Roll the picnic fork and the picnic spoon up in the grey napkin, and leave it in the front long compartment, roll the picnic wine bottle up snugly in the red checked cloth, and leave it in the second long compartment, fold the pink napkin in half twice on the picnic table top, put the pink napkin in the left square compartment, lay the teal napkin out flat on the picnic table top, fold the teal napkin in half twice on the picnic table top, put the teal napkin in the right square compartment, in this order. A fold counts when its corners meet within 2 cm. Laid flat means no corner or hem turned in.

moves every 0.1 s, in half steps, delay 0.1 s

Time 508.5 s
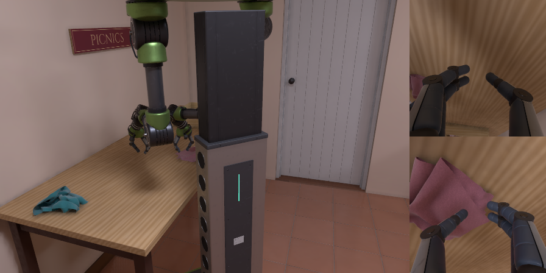C520 R465663664489599512403492477035t500473645i512525647m488526647e525588607 L413651635510598520404505526028t500523645i512478647m488478647e455594539

R496508490494542500500
R498510490494540496500
R496512492492538492500
R498514492488536488500
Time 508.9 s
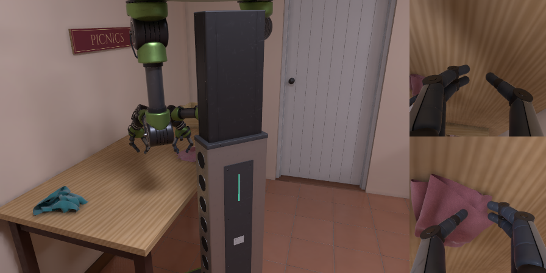C520 R464665662493599510400493501035t500473645i512525647m488525647e520585611 L413651635510598520404504526028t500523645i512478647m488478647e455594539

R496518494486534488500
R498520494486534486500
R498522494488532486500
R498522494488530486500
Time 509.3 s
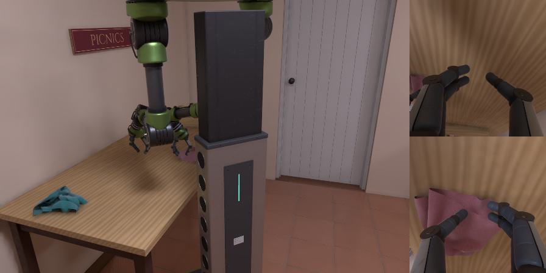C520 R464668661502600503402502521035t500473645i512525647m488525647e511578618 L413651635510598520404505526028t500523645i512478647m488478647e455594539

R500518496490526488500e427422561
R502512496492520492500e435424555
hold
hold
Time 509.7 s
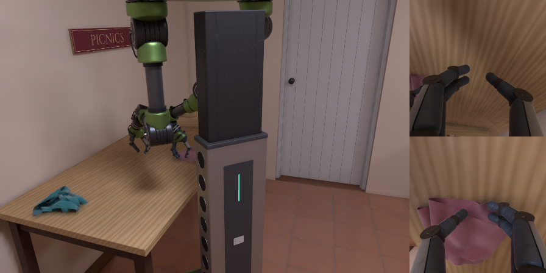C520 R463671661508600498406508532035t500473645i512525647m488525647e500567626 L412651635510598520404505526028t500523645i512478647m488478647e455594539

hold
hold
L502496500
hold
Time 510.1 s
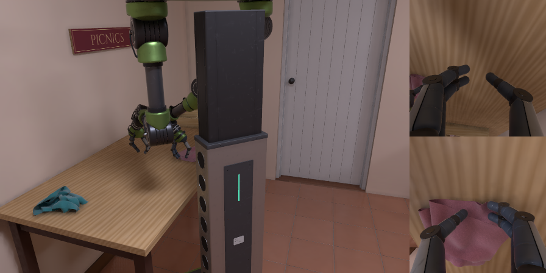C520 R464671661508600497406508533035t500473645i512525647m488525647e500567627 L413650635510598520404505526028t500523645i512478647m488478647e455594539

R504498498
R504500498
R504502498
R504504498
R504502496
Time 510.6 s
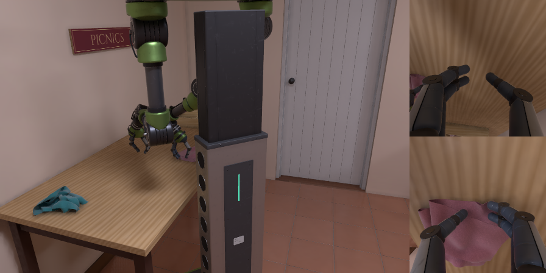C520 R464672661508600497406508533035t500473645i512525647m488525647e499565628 L413650636510598520404505526028t500523645i512478647m488478647e454594539

hold
hold
hold
hold
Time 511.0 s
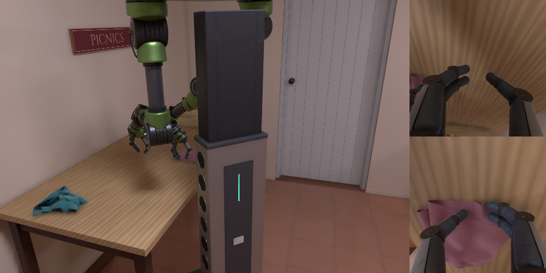C520 R464672660508600497406508533035t500473645i512525647m488525647e499565628 L412650636510598520404505526028t500523645i512478647m488478647e454594539

Rt500508500i500491500m500491500
Rt500502500i500498500m500498500
Rt500505499i500495499m500496499
Rt500505500i500494500m500495500
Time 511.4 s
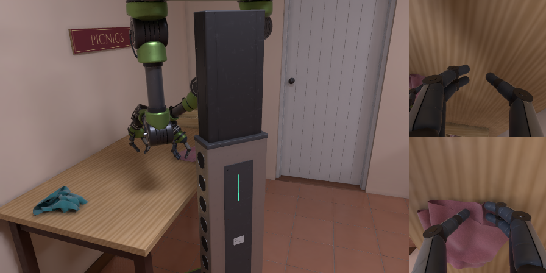C520 R464672660508600497406508533027t500477645i512521647m488521647e499565628 L412650636510598520404505526028t500523645i512478647m488478647e454594539

Rt500505500i500495500m500495500
Ri500496500
Rt500501500m500499500
R504498498t500504499i500496499m500497499
R504500498t500501500i500499500m500499500
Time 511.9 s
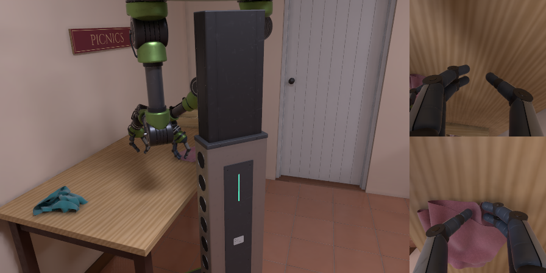C520 R464672660508600497406508533017t500482645i512515646m488517646e499565628 L412650636510598520404505526028t500523645i512478647m488478647e454594539

Rt500504499i500497499m500497499
R504500498t500500501i500500501m500499501
Rt500502500i500498500m500499500
Rt500505498i500496499m500496499
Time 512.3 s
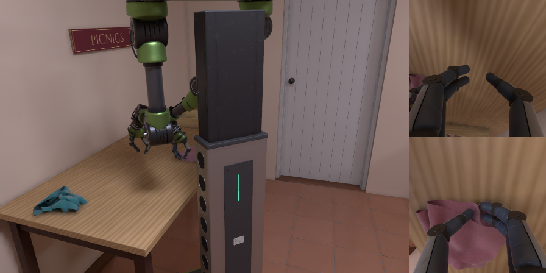C520 R464673660508600497406508533012t500485645i512513646m488515646e498565628 L412650635510598520404505526028t500523645i512478647m488478647e454594539

Rt500506498i500495499m500495499
Rt500503499i500497499m500497499
R504498498i500499500
Rt500499501m500501501
Rt500498501i500501501
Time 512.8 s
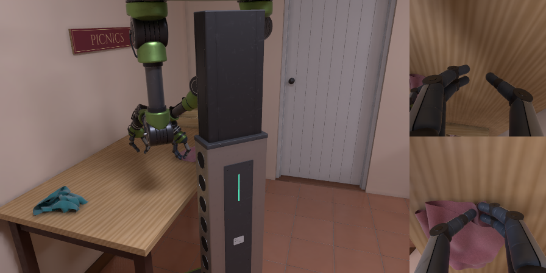C520 R464673660508600497406508533006t500488644i512510646m488511646e498565628 L413650636510598520404505526028t500523645i512478647m488478647e454594539

hold
Ri500501501
hold
R504498498m500502501
Rt500499501
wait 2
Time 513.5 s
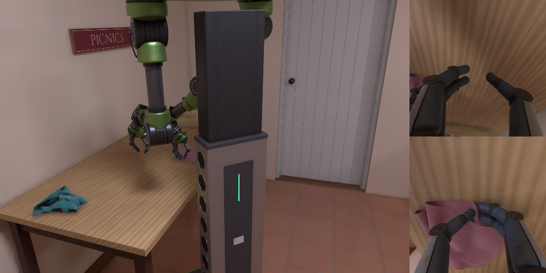C520 R464673660508600497406508533007t500487645i512510646m488511646e498565628 L412650636510598520404505526028t500523645i512478647m488478647e454594539

hold
Rm500501501
hold
hold
Rt500501500
hold
hold
Rm500501500
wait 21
Rt500503499i500498500m500498500
Rt500507498i500495499m500496499
Rt500510495i500493497m500493497
Rt500509496i500493497m500493498
Rm500494498
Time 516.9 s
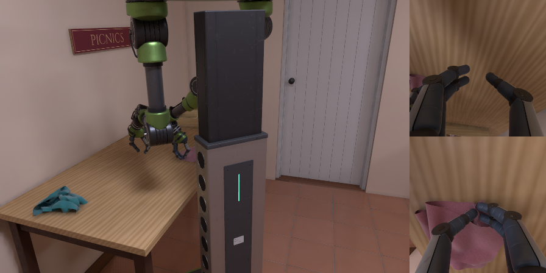C520 R464673660508600497406508533000t500494643i512506645m488507644e498565628 L412650636510598520404505526028t500523645i512478647m488478647e454594539

hold
hold
hold
hold
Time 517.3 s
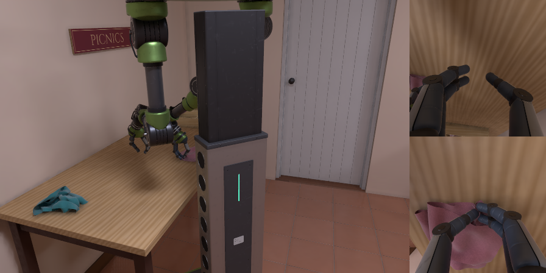C520 R464673660508600497406508533000t500494643i512506645m488506645e498565628 L412650636510598520404505526028t500523645i512478647m488478647e454594539

hold
R502494500502496502500t500508496i500492497m500494498
R502488500506492504500t500509496
R504478498512484508500
R506470498516478512500i500492497m500493498
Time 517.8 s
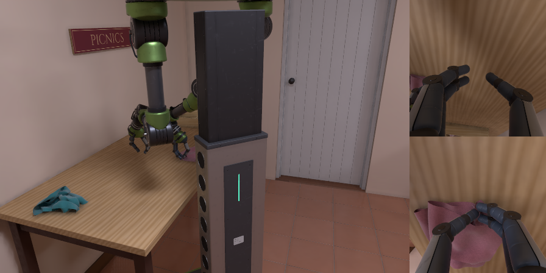C520 R464672661507600499405507530000t500494643i512506645m488506645e505572623 L412650636510598520404505526028t500523645i512478647m488478647e454594539

R508466498516470514500m500493497
R508468502512466512500t500510495
R508470504510464508500i500491496
R508472506506462506500
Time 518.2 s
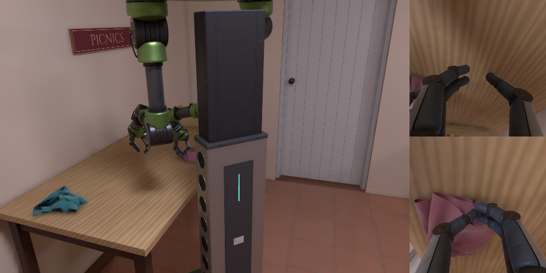C520 R465667661499600508401498514000t500494643i512506645m488505645e516582613 L413650635510598520404505526028t500523645i512478647m488478647e454594539

R510474506506462504500
R512474508506462504500
R514474508506462504500
R516476508506462504500
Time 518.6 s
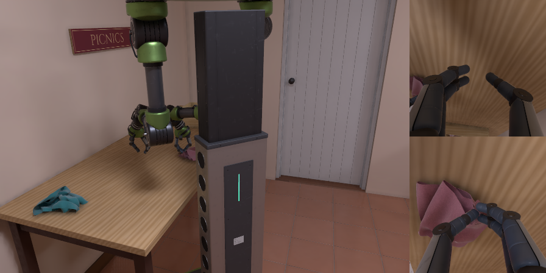C520 R466663662494599510400495492000t500494643i512505645m488505645e522586609 L412650636510598520404505526028t500523645i512478647m488478647e454594539

R516478510506462504500
R516480510506462504500
R514484510504468504500
R514488508502476504500
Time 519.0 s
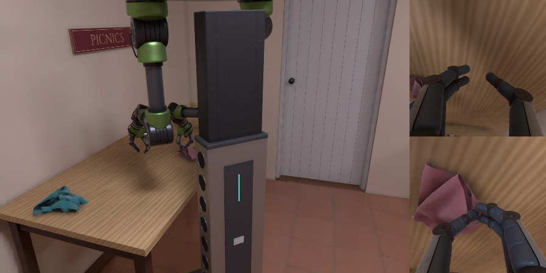C520 R468659664490599511405494471000t500494643i512505645m488505645e529589605 L413650636510598520404505526028t500523645i512478647m488478647e454594539

R510492504502486502500
hold
hold
hold
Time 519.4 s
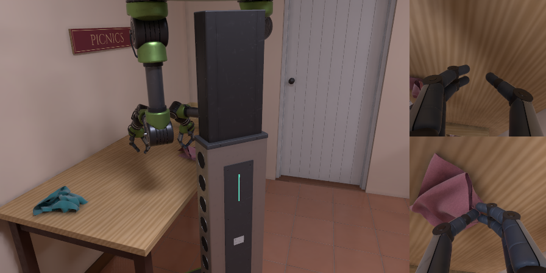C520 R469658665488599511408493463000t500494643i512505645m488505645e531590604 L413650636510598520404505526028t500523645i512478647m488478647e454594539

R504496502502494502500 L506500496t500504500i500496500m500496500
R508490504502486502500 L510502494t500509500i500491500m500491500
R512484508502476502500 L522502492500502500500i500492500
R516478510502468502500 L532504490
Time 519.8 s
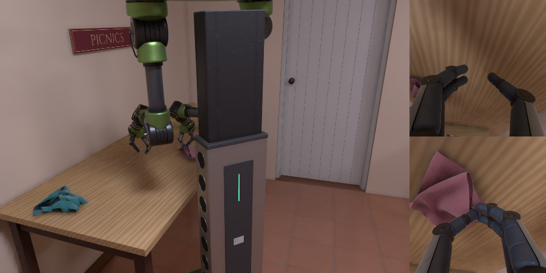C520 R470657666486598511410492456000t500494643i512505645m488505645e533590603 L414651635510598520404505527042t500530646i512471647m488471647e455593538

R518474514504464504500 L540506488500504500500
R520472516504462504500 L544506487500504500500
R520472516504460504500 L550508487500504500500
R522474516504460504500 L554510487500504500500
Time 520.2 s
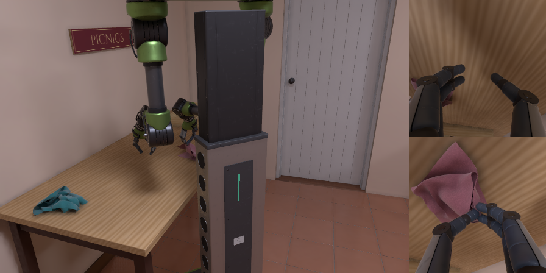C520 R473653668482598509422492438000t500494643i512505645m488505645e538592600 L421652633510598519404504529046t500532646i512469647m488469647e455593534

R522476516506460504500 L558510491498504500500
R522476516506460504500 L564508495498504500500
R524478518506462504500 L572508501498504500500
R524480518506462504500 L580510507498504500500
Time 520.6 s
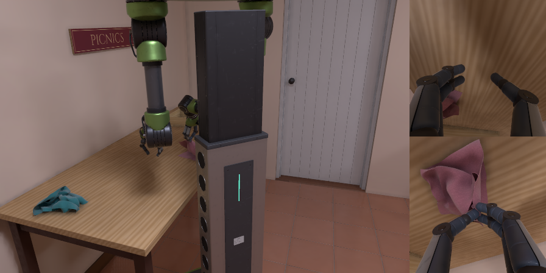C520 R476649671478597507438492422000t500494643i512505645m488505645e543593597 L431654632510598518405504531046t500532646i512469647m488469647e455593532

R526480522506462504500 L590512515498506500500
R526482522506462504500 L598514523498506500500
R526482524506462504500 L608514527496506500500
R524484522506464504500 L610516527
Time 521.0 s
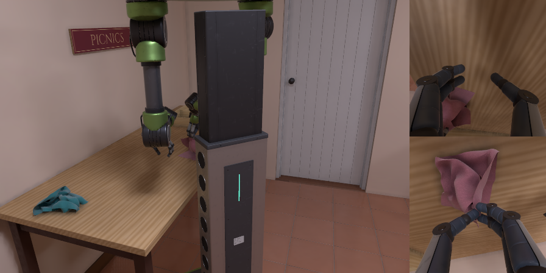C520 R480646675475597505457493410000t500494643i512505645m488505645e547593595 L447656635510598516406504534046t500532646i512469647m488469647e452593535

R520488518506468504500 L596512523498504500500
R514490514504476504500 L572508515
R510494508 L544504507
R504496502502494502500
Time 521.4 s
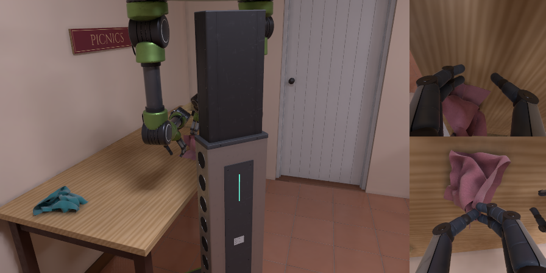C520 R483644678472596503472495404000t500494643i512505645m488505645e549593594 L460658639510598515406504535046t500532645i512469647m488469647e452594540

hold
hold
hold
R502498498
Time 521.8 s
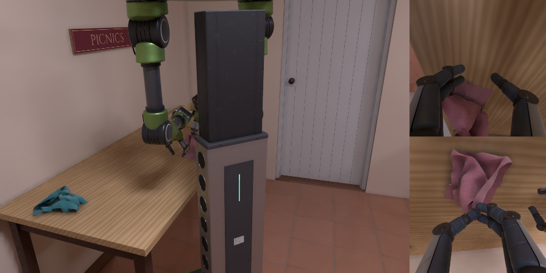C520 R483644678472596503473495404000t500494643i512505645m488505645e550593593 L461658639510598515406505535046t500532645i512469647m488469647e452594541

hold
hold
hold
hold
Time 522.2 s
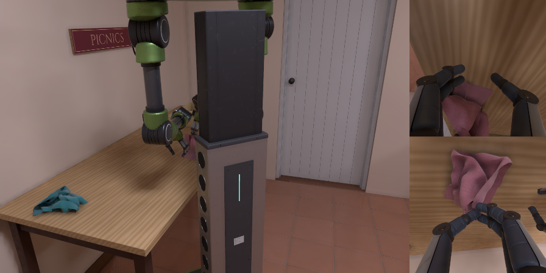C520 R483644678472596503472495404000t500494643i512505645m488505645e550593593 L461658639510598515406505535046t500532645i512469647m488469647e452594541

hold
hold
hold
hold
R506498502500496500500 L498498504500502502500t500496500i500504500m500505500
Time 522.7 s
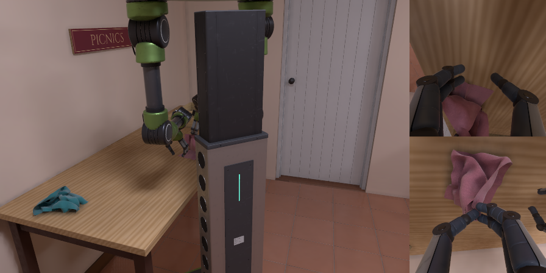C520 R483644678472596503472495404000t500494643i512505645m488505645e550593593 L461658639510598515406505535046t500532645i512469647m488469647e452594541

R512500506500494500500 L496500510500504502500t500495500i500505500
R520500512502490500500 L494500520498506504500t500495500i500505500m500505500
R528500516504486502500 L494502528498508504500t500495500i500505500m500505500
R534502518504482502500 L494502536498510506500t500496499i500503499m500504499
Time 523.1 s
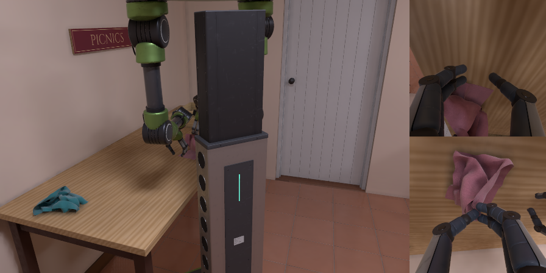C520 R485644679472596502476495403000t500494643i512505645m488505645e550594593 L460658641509599514407504537037t500527645i512474647m488474647e453594543

R534504520504482502500 L494502540498512506500t500498500i500502500m500502500
R534504518504482502500 L496502540498512506500t500495499i500504499m500504499
R532506516504482502500 L499504544498512506500t500501500i500499500m500499500
R530506514504484502500 L503506544498514506500t500501500i500500501m500499500
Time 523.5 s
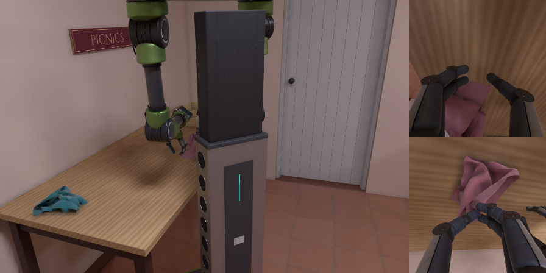C520 R491645682470596501487497401000t500494643i512505645m488505645e552594591 L459659648507599512410501543029t500523645i512477646m488477646e454593550

R528506514506486502500 L505506546494516504500i500499501m500499501
R528506514504488502500 L509508548492516504500
R528508514504488502500 L513508552490516504500
R526508514504488502500 L515510554490516504500
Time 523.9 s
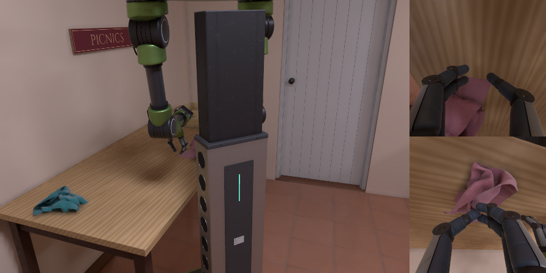C520 R495646685469595501495499400000t500494643i512505645m488505645e553594591 L460660656505600508414500551032t500525645i512476647m488476647e456592560

R524510514504490502500 L517510556490518504500
R522510512502490502500 L519512558490518502500
R520510510502490504500 L519514558490518502500
R516508508502492502500 L517512552492514502500
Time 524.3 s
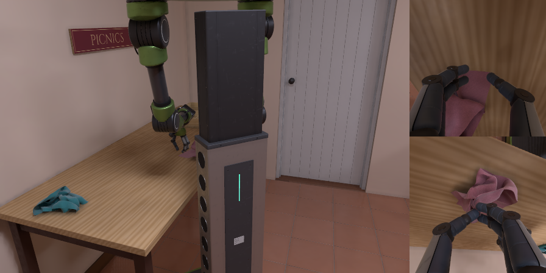C520 R499648687468595500501501400000t500494643i512505645m488505645e553594591 L463663665504600501420502559031t500525645i512476647m488477647e459589573

R512506504502494502500 L512508540494510502500
L508504522
hold
hold
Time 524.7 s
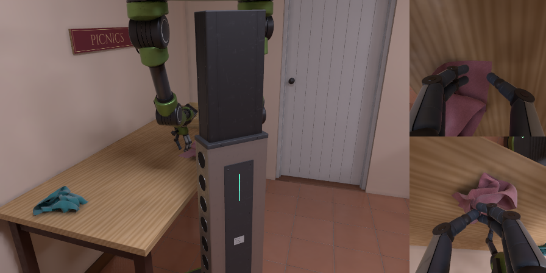C520 R501649689467594500505501400000t500494643i512505645m488505645e553594590 L465664672503600497423504564031t500525645i512476647m488477647e460586580

hold
hold
hold
hold
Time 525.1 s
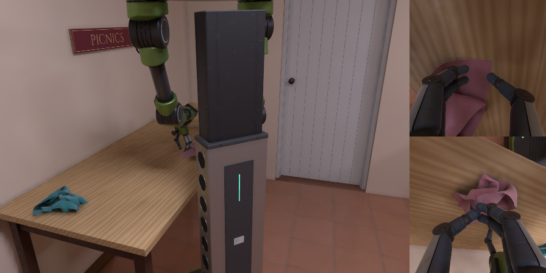C520 R501649688467594500505502400000t500494643i512505645m488505645e553594590 L465664672503600498423504564031t500525645i512476647m488477647e460586580

hold
L498500498
hold
hold
R498500498
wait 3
L500506498
L500512498
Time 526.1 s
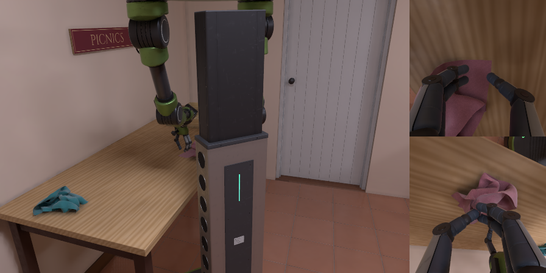C520 R501649689467594500505502400000t500494643i512505645m488505645e553594591 L465664672503600498423504564031t500525645i512476647m488477647e460586580

L500520498502498502500
L498522498
L500524496502496502500
L500524498
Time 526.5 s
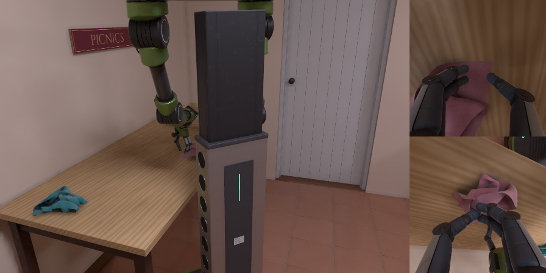C520 R501649689467594500505502400000t500494643i512505645m488505645e553594591 L465668672502600498422503563031t500525645i512476647m488477647e461585581

L500522498
L500520498502498500500
hold
L500506496
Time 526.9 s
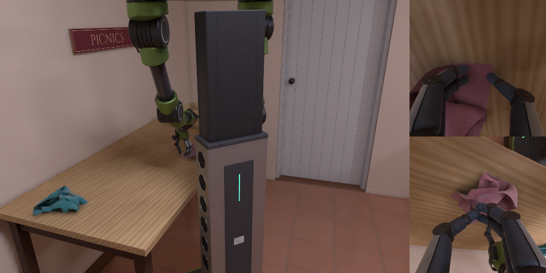C520 R501649689467594500505502400000t500494643i512505645m488505645e553594591 L465672672502600499422502562031t500525645i512476647m488477647e461585583

hold
hold
hold
hold
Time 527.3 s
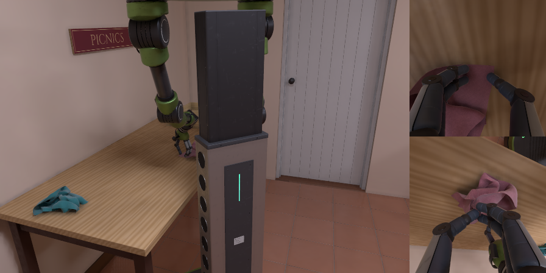C520 R501649688467594500505502400000t500494643i512505645m488505645e553594591 L465672672502600499421502562031t500525645i512476647m488477647e461585583

L500500498
L500502498
L500504498
L500504498
L500506498
Lt500500501
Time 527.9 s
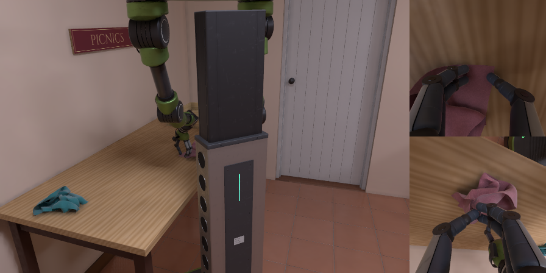C520 R501649688467594500505502400000t500494643i512505645m488505645e553594591 L465673672502600499421502562031t500525645i512476647m488477647e461584583

R500498498
Lm500500499
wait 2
Lt500496500i500506499m500504500
L500504496
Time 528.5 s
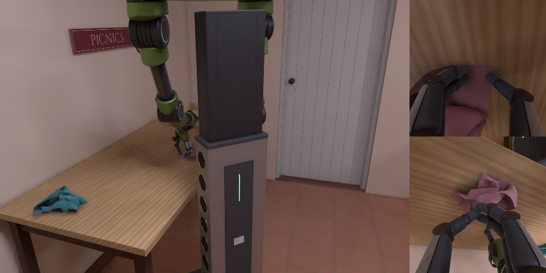C520 R501649688467594500505502400000t500494643i512505645m488505645e553594591 L465673672501600500421501562030t500524645i512476647m488477646e461584583

Li500505500
Lt500496500i500504500m500504500
Lt500496500i500504500m500504500
Li500505500m500504500
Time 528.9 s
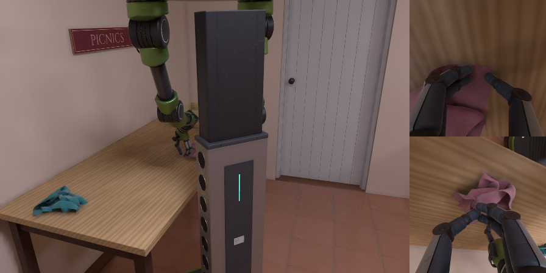C520 R501649688467594500505502400000t500494643i512505645m488505645e553594591 L465673672501600500421501562020t500519645i512482646m488482646e461584583

Lt500497500i500505500m500504500
Lt500497500i500504500m500504500
Lt500497501i500505500m500504500
Lt500497501i500505500m500505500
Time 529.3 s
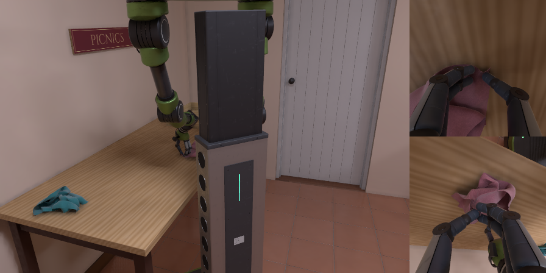C520 R501649688467594500505502400000t500494643i512505645m488505645e553594591 L465673672501600500421501562012t500516645i512487646m488486646e461584583

Lt500497501m500505500
Lt500496500i500505500m500505500
L500506494t500495500i500505500m500505500
Li500505500m500505500
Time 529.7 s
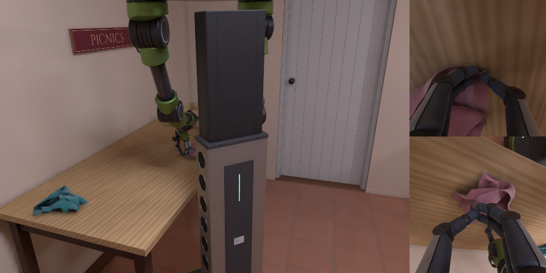C520 R501649688467594500505502400000t500494643i512505645m488505645e553594591 L465673672501600500421501562003t500511645i512492647m488491647e461584583

Lt500496500i500505500m500505500
Lt500501500i500505500m500505500
Li500505500m500506500
Lt500498499i500503499m500502499
